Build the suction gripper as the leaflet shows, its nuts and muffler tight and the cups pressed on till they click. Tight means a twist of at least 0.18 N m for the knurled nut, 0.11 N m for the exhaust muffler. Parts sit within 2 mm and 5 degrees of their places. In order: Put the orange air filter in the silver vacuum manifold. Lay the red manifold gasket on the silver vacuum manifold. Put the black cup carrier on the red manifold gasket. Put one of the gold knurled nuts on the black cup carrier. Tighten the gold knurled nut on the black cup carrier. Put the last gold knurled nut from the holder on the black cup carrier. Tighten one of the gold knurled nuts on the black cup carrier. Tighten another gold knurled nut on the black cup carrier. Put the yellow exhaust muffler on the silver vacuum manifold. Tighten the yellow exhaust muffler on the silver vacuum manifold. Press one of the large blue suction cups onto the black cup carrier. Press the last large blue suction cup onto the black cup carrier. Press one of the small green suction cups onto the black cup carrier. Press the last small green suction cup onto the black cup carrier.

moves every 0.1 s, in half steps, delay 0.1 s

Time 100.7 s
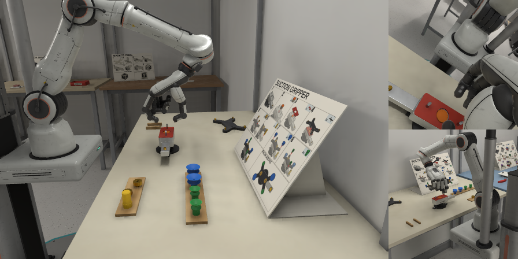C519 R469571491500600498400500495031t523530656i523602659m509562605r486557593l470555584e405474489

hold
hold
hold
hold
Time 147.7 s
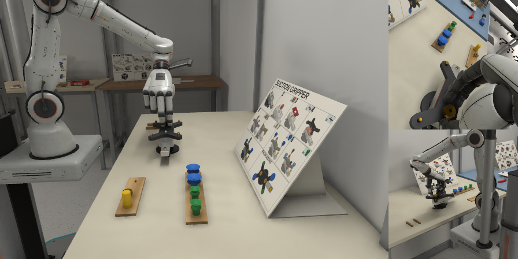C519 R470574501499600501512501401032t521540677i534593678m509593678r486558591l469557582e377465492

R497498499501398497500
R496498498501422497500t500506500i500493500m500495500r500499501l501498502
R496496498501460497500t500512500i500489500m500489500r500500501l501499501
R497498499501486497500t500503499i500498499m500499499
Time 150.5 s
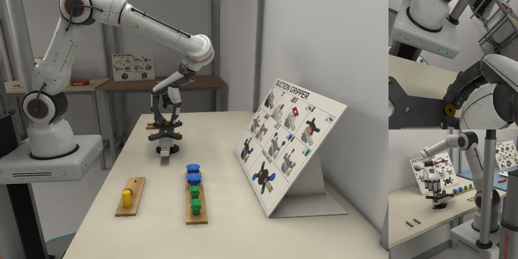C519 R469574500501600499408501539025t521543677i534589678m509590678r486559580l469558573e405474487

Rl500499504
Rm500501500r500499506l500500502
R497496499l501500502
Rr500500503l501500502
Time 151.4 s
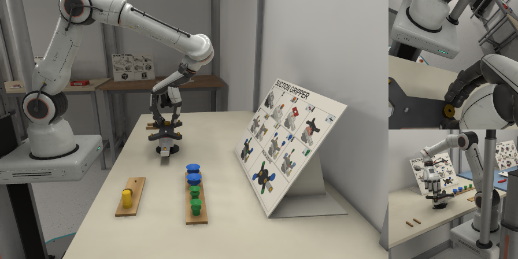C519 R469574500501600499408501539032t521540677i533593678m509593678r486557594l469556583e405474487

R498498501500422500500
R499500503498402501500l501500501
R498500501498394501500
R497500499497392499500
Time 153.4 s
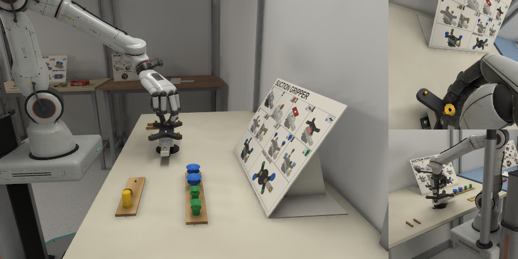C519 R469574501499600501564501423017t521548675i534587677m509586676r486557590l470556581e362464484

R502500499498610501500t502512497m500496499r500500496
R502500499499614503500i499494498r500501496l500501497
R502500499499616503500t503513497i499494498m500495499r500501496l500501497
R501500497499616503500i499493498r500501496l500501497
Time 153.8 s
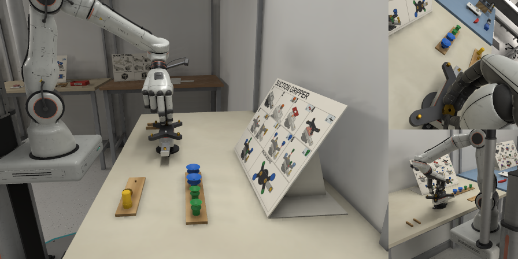C519 R469574501501600501496501400016t521548676i534586678m508586676r486557586l470557578e380466493

R501500497501614502500t503513496r499501496l500501497
R499500496501614502500
R498500497502614503500t502514496i498492497m500494498r499501497l500501497
R498500497504614502500
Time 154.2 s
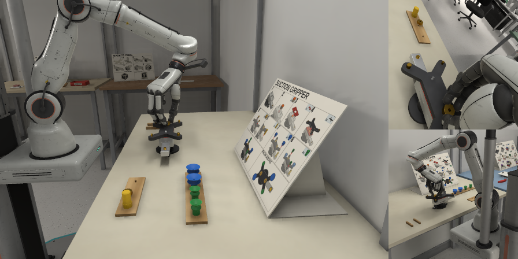C519 R469574501502600500421501439016t521548676i534586678m508585677r486558582l469558574e400472497

R498500497503612501500t502515496m500495499r500502498
R498500497503608501500
R496500498503592501500t502512497i499495499m500497499
R496500498504554499500t501504499i500498499m500499499r500499500
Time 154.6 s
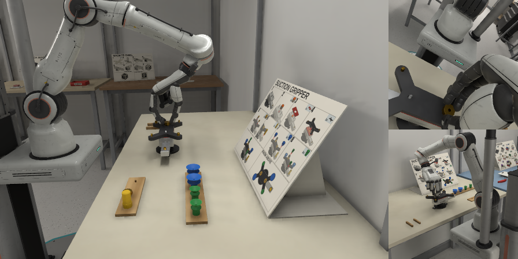C519 R469574500501600499402501519016t521548676i534586677m508585677r486560579l469559572e406475490

Rt501500500i500501500m500501500
R497500499502496499500t500499500i500502500m500501500
R497500499502486499500t500499500i500502500m500502500
R497500499502454499500t500498500i500503500m500503500
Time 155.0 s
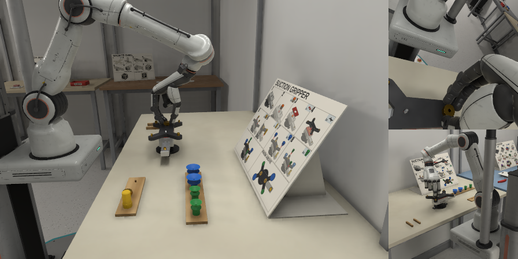C519 R469574500500600499408501540019t521546676i534587677m508586677r486559580l469559572e405474487

R497498499500422500500t500495500i500505500m500505500r500499502l500499502
R499498503498402501500t501494500m500505501r500499505l500499504
R499500503498392501500m500504501r499502507l500498504
R498500501497392499500t500498500r500499509l501498508
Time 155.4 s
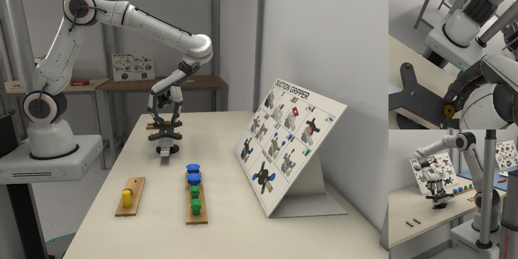C519 R469574500501600501401501489028t521541676i534592678m508590677r486558582l469558574e406475492

R497498499497390499500r500499506l501499505
R497496499497390499500i500501500m500501500r500500503l501500504
R497498499497390499500t500501500r500500503l501500502
R497496499499390498500r500500503l500500502
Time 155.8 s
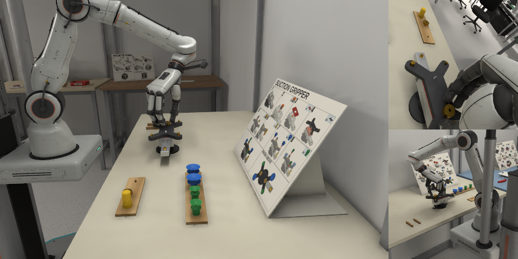C519 R469574501500600502441501419032t521539677i534592678m508592678r486557590l469556581e395470497

R497496499499390498500l500500502
R497496499499390498500r500500502l500500502
R497498499499392498500
R497496499501396497500l501499501
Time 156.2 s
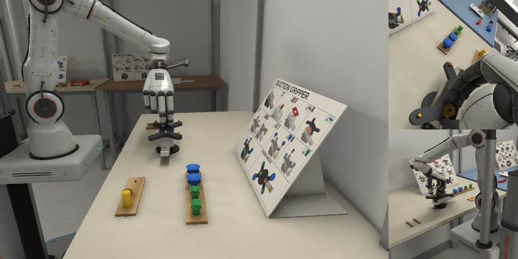C519 R469574501498600501521501402032t521540676i534593678m508593678r486557593l469556583e374465491

R497496499501408497500t500503500i500499500m500498500
R499496498501442497500t500508500i500493500m500492500
R499498498502474496500t500511500i500490500m500488500
R500498500502490496500t500506500i500490500m500495500
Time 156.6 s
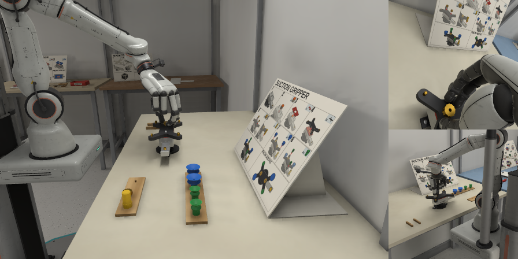C519 R469574501498600500576501435027t521543677i534592678m508591678r486557594l470555584e356464482

R499498498501496497500t500499500i500496500m500501500
R499500498500498500500t501505498i499500499m500496498r500500499
Rt501512496i498498498m500493497r500500496l500501497
Ri499497498l501501496
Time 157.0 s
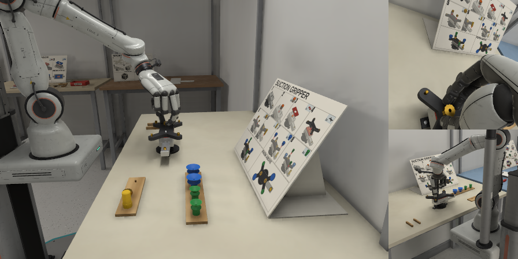C519 R469574501499600500580501439019t522546677i534586678m509587678r486557594l470555584e354464481

Ri499496499r500500496
Ri499495499r500500496l501501496
Rr500500496
Rr500500496l500501497
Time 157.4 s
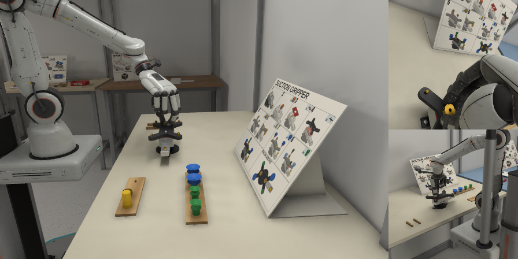C519 R469574501499600500580501439017t522548676i534586678m509586678r486557588l470557579e354464481

R502498499r500501496l500501497
hold
Rt500510497r500501496l500501497
hold
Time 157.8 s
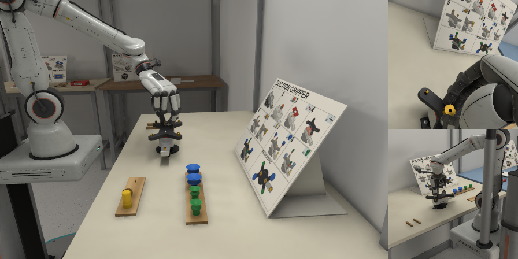C519 R469574501499600500580501439017t522547676i533586678m509586678r486558584l470558576e354464481

Ri500496499r499501497l500501497
R501498497500522500500
R502500499500564500500t500512497r499502498
R502500499500594500500t501513497m500494498
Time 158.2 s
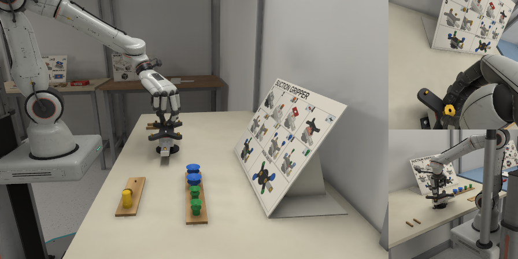C519 R469574501499600500575501434017t521547676i534585678m509585678r486559581l469559573e355464482

R502500499498608501500t501515496i498495498m500493497r500502499
R502500499499614503500t502517495
R502500499499614503500i498494498m500492497
R501500497499614503500i499494498
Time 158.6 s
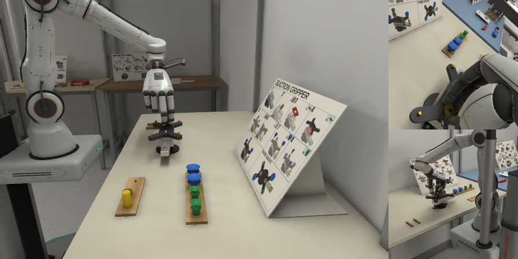C519 R470574501501600501507501400017t520547676i533585677m509585678r486561580l469559572e377465492

R501500497499614503500
R501500497501616502500
R499500498501616502500
R498500497501614502500
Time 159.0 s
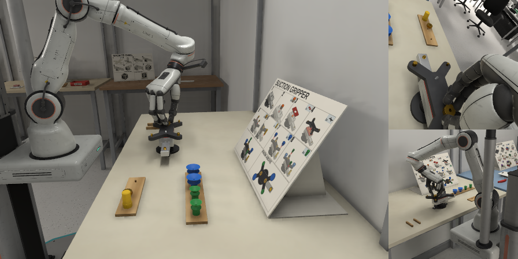C519 R470574501501600500428501431016t521548676i534585678m509586678r486561580l469559572e398472497

R498498497503614501500
R498498497504610499500
R496498498504606499500
R496498498503576501500t501508498i499496499m500496498
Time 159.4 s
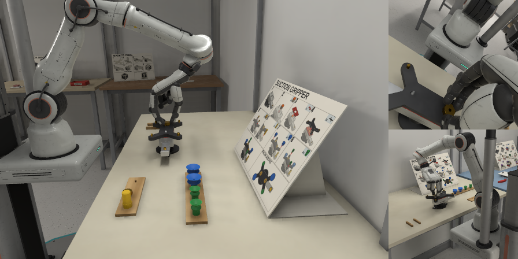C519 R470574500501600499400501510016t521548676i534586678m509586678r486561580l469559572e406475491

Rt499500500i500499500m500500501
R496498501503502498500t500497500i500502500m500502500
R496498501503494498500t500497500i500503500m500503500
R498500501502472499500t500498500i500503500m500503500
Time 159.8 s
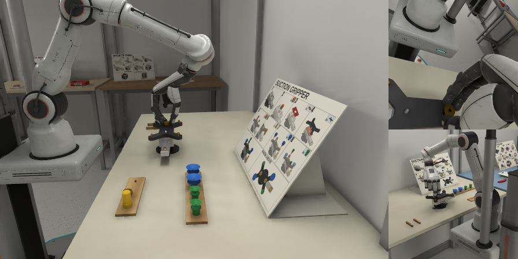C519 R469574500501600499409501541018t520547676i534586678m509586679r486561579l469559572e405474487

R500500500500436500500t500498500i500503500m500504500
R498500501498408501500t500494500i500506500m500506500r500498505l500500503
R498500501498396501500t501495500i500504500l500498505
R497500502498390501500m500503500r500497510l501497509
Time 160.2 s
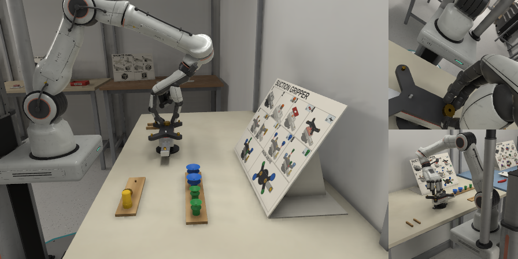C519 R469574500501600501400501500026t521543676i534590677m509590678r486561580l469559573e406475491

R498498501497390499500r500499506
R497498499497390499500r500500505l500500504
R497498499497392499500r500500503l500500503
R497498499497390499500r500500503
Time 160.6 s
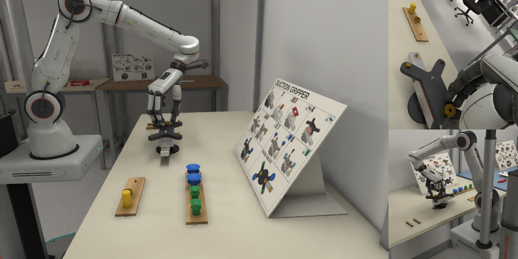C519 R470574501500600502433502426032t521540676i534593678m509593678r486558589l470556581e397471497

R497496499497388499500
R497496499499390498500r500499502l501499501
R497496499501392497500l501499501
R496496498501394497500
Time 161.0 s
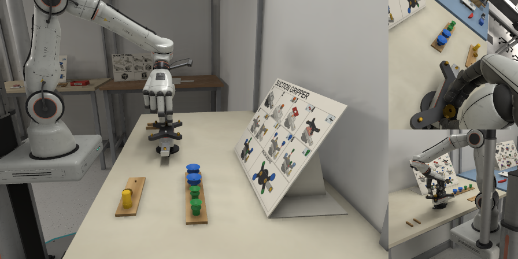C519 R470574501499600501511501401032t521540676i534593678m509593678r486558592l470556584e377465492

R496496498501398497500
R497498499501422497500t500505501i500496501m500494500
R497498499501462497500t500510501i500490501m500488500
R499498498501486497500t500511500i500489500
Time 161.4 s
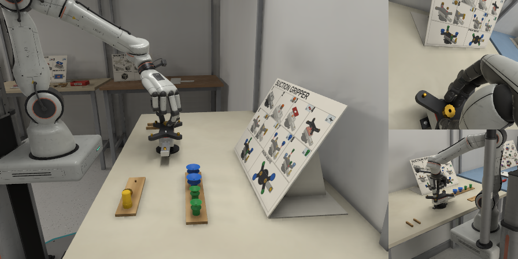C519 R469574501498600500574502433031t521541677i534592678m509592678r486557593l470555584e357464482

R499498498501494497500t500505499i499497499m500497499
R499498498501518497500t501510496i499498498m499496497r500501497l500501497
R500500500500562500500t501516494i498495497m499493495r500500496l501500496
R503500501500594500500t501516494r500500496l501501496
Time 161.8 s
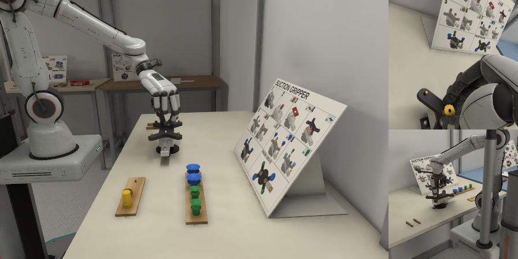C519 R469574501499600501575501434018t522546677i534586678m509586678r486557593l470555584e355464481

R503498501498608501500t501517495i499492498m500492497r500500496l501501496
R502498499499614503500r500500496l501501496
R503498498499616503500r500501496
R503498498499614503500r500501496l500501497
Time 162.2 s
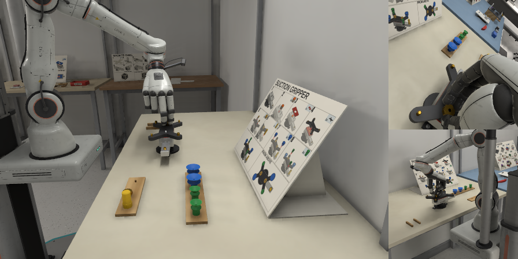C519 R469574501501600501507501400016t520548676i534585678m509585677r486557587l470557578e377465492

R502500499501614502500t504517495r499501496l500501497
R501500497501616502500
R499500498501614502500r499501497l500501497
R499500498503614501500
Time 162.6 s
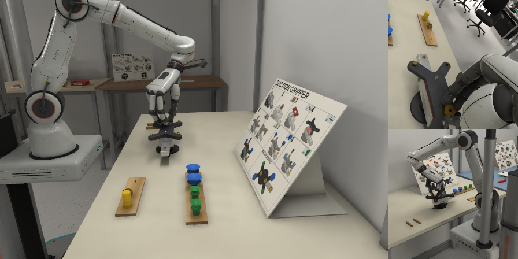C519 R470574501501600500428501431016t519548676i535584678m509586678r486558583l470558575e398472497

R499500498503614501500
R498498497503612501500t508515496r500502498l500501499
R498498497504604499500
R498498497504578499500
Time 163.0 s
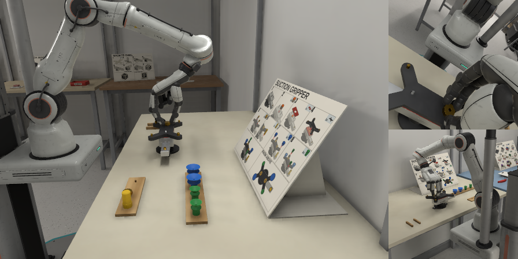C519 R469574500501600498400501509015t516549676i535585678m509585678r486559580l469559573e407475491

R497498495504538499500t512515496i497491497r500501499
hold
hold
R497500499502496499500t507512497i498493498m500496499
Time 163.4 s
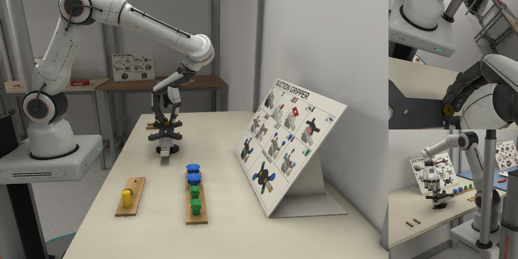C519 R469574501500600500410500544015t518549676i534585678m509583677r486561579l469559572e405474487

R497500499500494500500t502504499i499498499m500499499
R497500499500494500500t499500500i500501500m500501500
R497498499500494500500t499499500i500501500
R496496498500492500500t500498500i500502500m500502500
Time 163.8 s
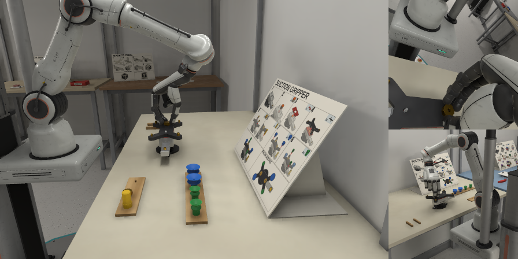C519 R469574501501600500408501540017t518547676i534586678m509584677r486561579l469559572e405474487

R496492498500494500500t500498500i500502500m500503500
R499484498500496500500t501495500i500505500m500507500r500499502l500499502
R498476494t502493500i500506500m500508500
R494468470500498500500t503494500r500497509l501497507
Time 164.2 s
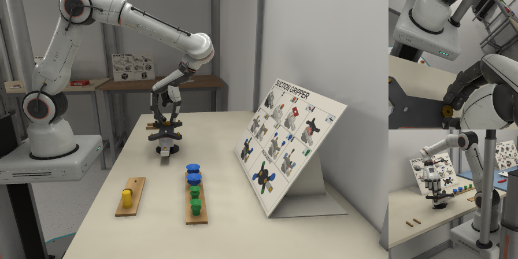C519 R469572500501600500407501536023t518544676i534589678m509588677r486560580l469559572e405474488

R489468442500496500500t502498500i499501500m500502501r500498506l501498504
R482482410500494500500t502499500i499501500m500501501r500497506l501498508
R478496387500492500500t501499500m500501500r500499507
R475504376498490501500i500502500m500501500l501499506
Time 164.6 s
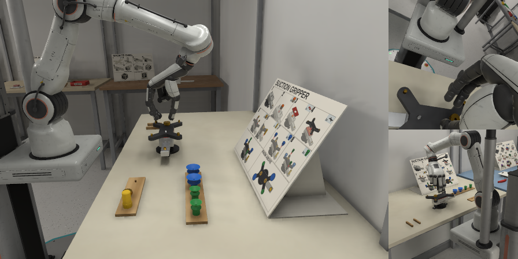C519 R467566489501600500406501533033t521539676i534593678m509594678r486557587l469556579e401472484

R474506375497490502500m500501500
R474508375497490502500
R475512376497490502500t500499500m500501500
R477520379496492501500
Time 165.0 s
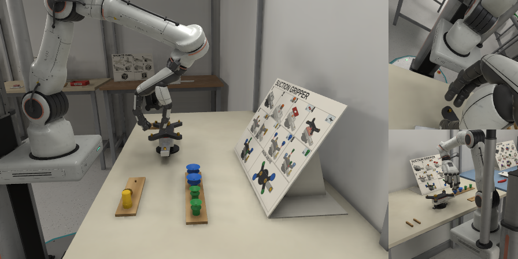C519 R462568462501600502403501526035t521538676i534595678m509595678r486557593l470555585e399472478

R478526377496492501500
R477526379497490502500
R476526381498490501500i500501500
R475524383497490499500
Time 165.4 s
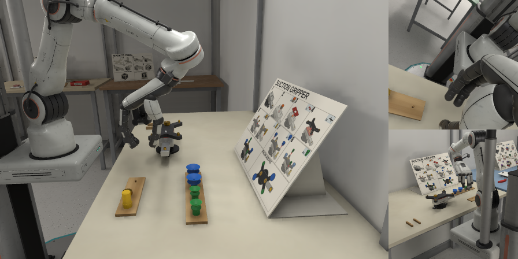C519 R457573435501600502402500519037t521538676i534595678m509596678r486557593l470555585e401474470

R476524388496490501500
R481520413496492501500
R488514440
R494506470
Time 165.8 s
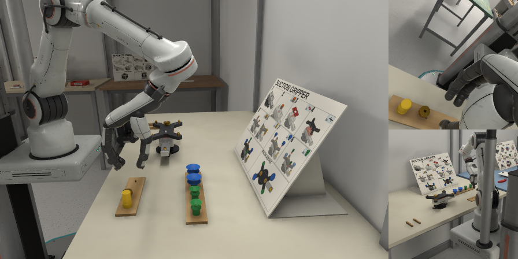C519 R453578412500600502401500513037t521538676i534596678m509596678r486557593l470555585e403477462

hold
hold
hold
hold
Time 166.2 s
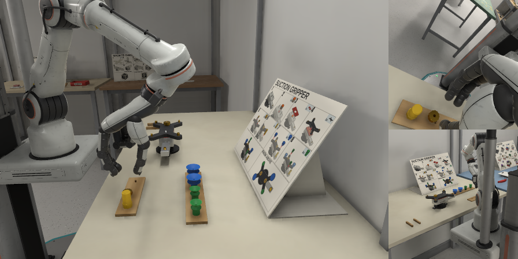C519 R452579408501600501401500512037t521538676i534596678m509596678r486557593l470555585e404478460

hold
hold
R497498502
hold
hold
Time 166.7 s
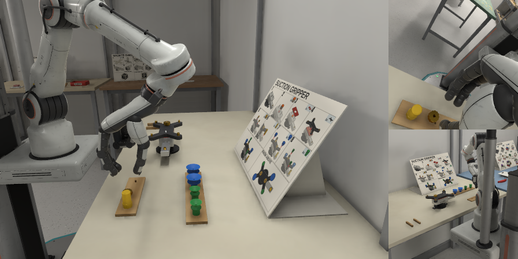C519 R452579408500600500401500512037t521538676i534596678m509596678r486557593l470555585e404477460

hold
R501520497
R500542493
R497554492
R495550493
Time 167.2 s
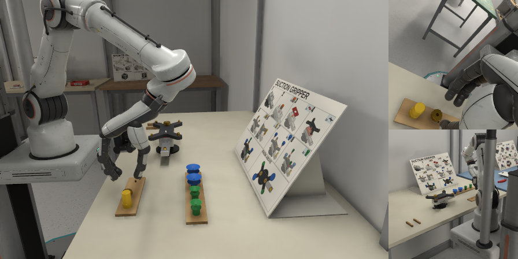C519 R452583408500600500401500512037t521538676i534596678m509596678r486557593l470555585e405479459

R496542498
R497532499
R498516501
hold
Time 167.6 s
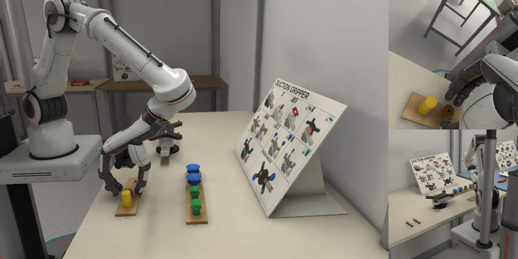C519 R452593407500600500401500512037t521538676i534596678m509596678r486557593l470555585e408481457

Rt500499501
Rt500501501i500497500m500497500
Rt500504500i500495500m500495500
Rt500505500i500495500m500495500
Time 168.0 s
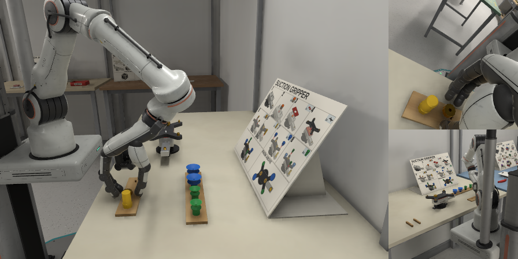C519 R452594407501600500401501512036t521538677i534596678m509595678r486557593l470555585e408481457

Rt500506500i500494500m500495500
Ri500494500m500495500
Rt500505500i500494500m500495500
Rt500506500i500494500m500495500
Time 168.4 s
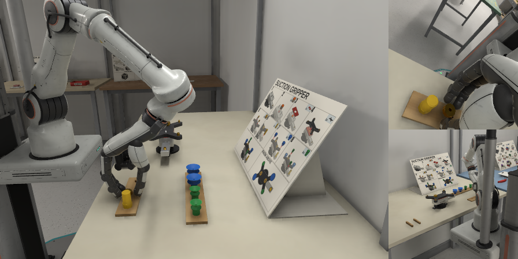C519 R452593406501600500401501512025t521542677i534588678m509588678r486557593l470555585e408481457

Rt500507500i500497500m500495500
Rt500507500i500500499m500495500
Rt501506498i499497499m500498499
Rt501512496i499493498m500496497r500501497l500501497
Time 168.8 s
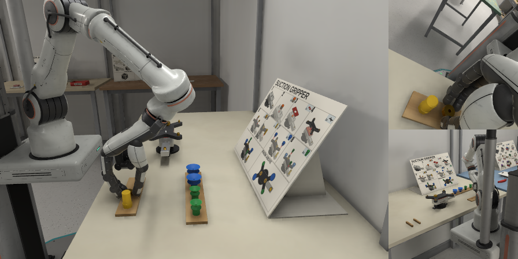C519 R452593406501600500401501512019t521545678i534585678m509584679r486557593l470555585e408481457

Rt502517494i498490497m500493496r500500496l501500496
Rt502518494r500500496l501501496
Ri498491497r500500496l501501496
Rm499493497r500500496l501501496
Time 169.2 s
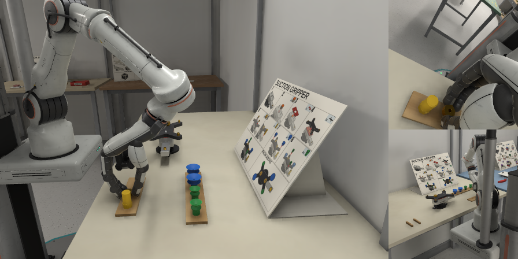C519 R452594406501600500401501512016t521546677i534584678m509584678r486557589l470556581e408481457

Rr500501496
Rr500501496l500501497
Rr499501496l500501497
R498496501
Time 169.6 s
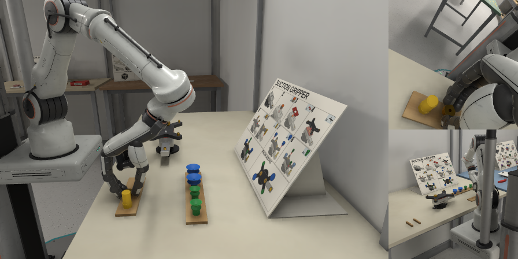C519 R452594406501600500401501512016t521547676i534584678m509583677r487557585l470557577e408481457

R498492501t501517495r499501497l500501497
R498484501
R499472503500498500500
R501450512500490500500r500502499l500501499
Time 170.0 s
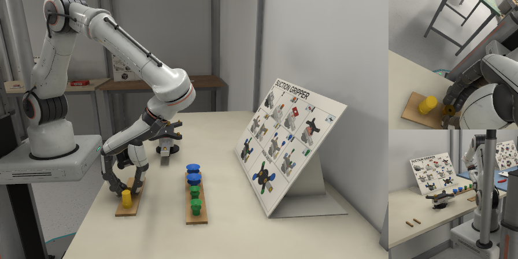C519 R452592407501600500401501512016t521547676i534584678m508584677r486558581l469559573e408481457

R504432524500478500500
R509438548499456498500
R512460567500436500500i498490497r499502499
R516476576498426501500
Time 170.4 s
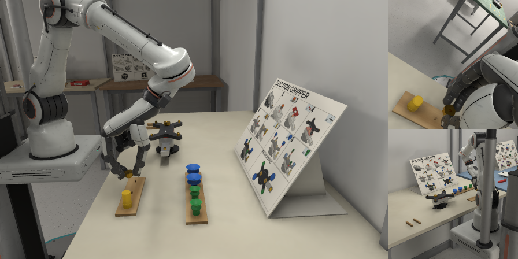C519 R453580412502600501400502493016t521547676i534584678m508584677r486560580l469560572e402475465

R518482575498424501500
R516484576498426501500
R515484575500428500500
R516482572500428500500
